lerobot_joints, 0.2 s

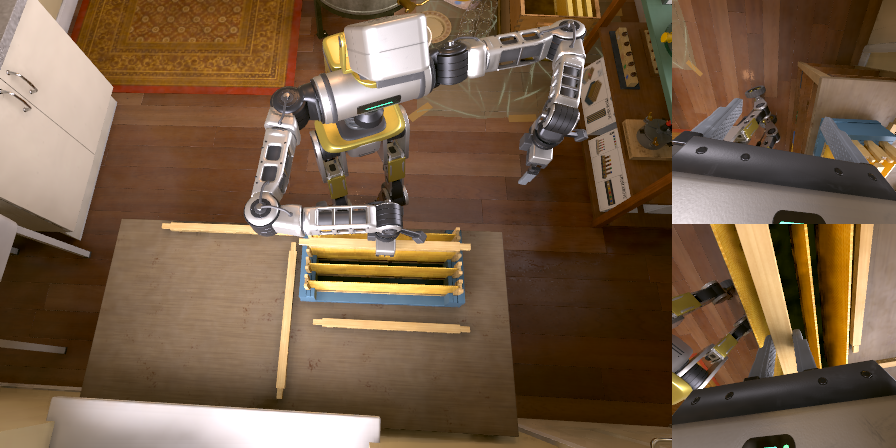R joints 91 30 -88 103 -89 93 3, 420 -84 199, 0 0 -100, 94 -34 0, 24. L joints 120 85 -106 122 -80 100 -82, 328 360 251, 0 0 -100, 87 -50 0, 110. Torso joints 453. Base. Camera 701 -254 1293, -33 6 -94, 29 96 -5
{"right_j1.pos": 91.2, "right_j2.pos": 30.0, "right_j3.pos": -87.6, "right_j4.pos": 103.4, "right_j5.pos": -88.5, "right_j6.pos": 92.7, "right_j7.pos": 3.2, "right_grip.pos": 22, "left_j1.pos": 119.9, "left_j2.pos": 84.8, "left_j3.pos": -106.0, "left_j4.pos": 121.9, "left_j5.pos": -80.3, "left_j6.pos": 100.3, "left_j7.pos": -82.2, "left_grip.pos": 100, "t1.pos": 452.9, "forward.pos": 0.0, "left.pos": 0.0, "turn_left.pos": 0.0}

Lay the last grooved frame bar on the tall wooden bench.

{"right_j1.pos": 92.2, "right_j2.pos": 29.9, "right_j3.pos": -86.8, "right_j4.pos": 103.2, "right_j5.pos": -87.4, "right_j6.pos": 93.8, "right_j7.pos": 3.1, "right_grip.pos": 0, "left_j1.pos": 119.9, "left_j2.pos": 84.8, "left_j3.pos": -106.0, "left_j4.pos": 122.0, "left_j5.pos": -80.3, "left_j6.pos": 100.3, "left_j7.pos": -82.2, "left_grip.pos": 100, "t1.pos": 452.9, "forward.pos": 0.0, "left.pos": 0.0, "turn_left.pos": 0.0}
